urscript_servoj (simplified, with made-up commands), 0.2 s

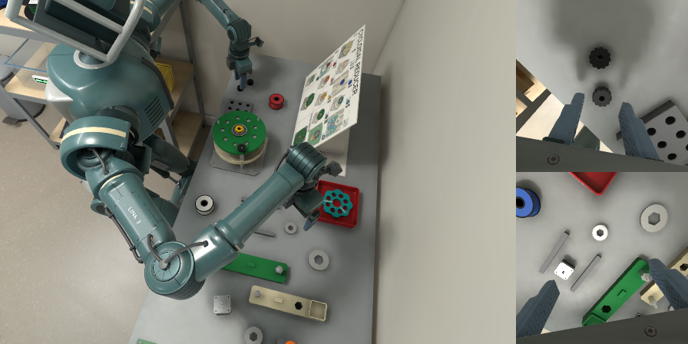R joints 102 60 -89 98 -83 101 6, 462 -319 181, 0 0 -100, 54 -84 0, 106. L joints 90 67 -99 124 85 -83 -102, 364 265 45, 0 0 -100, 35 -94 0, 42. Torso joints 372. Base. Camera 330 -622 883, 7 50 -86, 100 -8 3
right: servoj([1.7717, 1.0426, -1.5466, 1.7036, -1.4446, 1.7564, 0.1062])
right: rq_move(10)
left: servoj([1.5735, 1.1663, -1.7345, 2.1705, 1.4838, -1.4411, -1.7795])
left: rq_move(158)
set_torso([0.372])
set_base([0.000, 0.000, 0.0000])

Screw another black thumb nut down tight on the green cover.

right: servoj([1.7697, 1.0438, -1.5476, 1.7054, -1.4459, 1.7537, 0.1063])
left: servoj([1.5453, 1.1506, -1.7878, 2.1549, 1.4318, -1.3804, -1.7709])
left: rq_move(171)
set_torso([0.374])
set_base([0.000, 0.000, -0.0001])
